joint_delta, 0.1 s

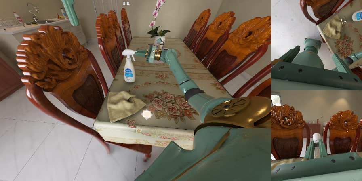R joints 39 46 10 78 128 -65 -59, 645 -448 249, 82 57 1, 55 -79 27, 16. L joints 156 -1 -99 63 -88 135 -163, 411 -36 471, 0 0 -100, 0 -100 0, 110. Torso joints 233. Camera 176 -52 490, 56 -45 -70, -63 -77 0

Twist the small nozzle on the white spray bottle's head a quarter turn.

R499519477496526516613484 L500500500501500500501500
